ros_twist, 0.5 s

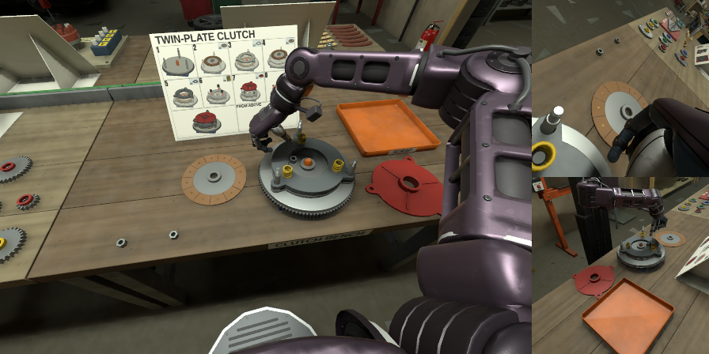R 491 -111 965, -1 -14 -99, 5 99 -14, 41, tips 7 -20 99, 17 35 97, 5 32 76, -8 34 55, -18 33 50. Base. Head -13 52. Camera 125 -20 1341, 60 -14 -79, -23 -97 0

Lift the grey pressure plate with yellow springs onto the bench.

twist: {linear: {x: 0.000, y: -0.001, z: -0.003}, angular: {x: 0.00, y: 0.00, z: 0.00}}
gripper: {position: 0.043}
thumb: {thumb_x: 0.000, thumb_y: 0.000, thumb_z: 0.000}
index: {index_x: 0.000, index_y: 0.006, index_z: 0.005}
middle: {middle_x: 0.000, middle_y: 0.002, middle_z: 0.019}
ring: {ring_x: 0.000, ring_y: 0.000, ring_z: 0.000}
little: {little_x: 0.000, little_y: 0.000, little_z: 0.000}
cmd_vel: {linear: {x: 0.000, y: 0.000}, angular: {z: 0.000}}
head: {pan: 0.00, tilt: 0.00}
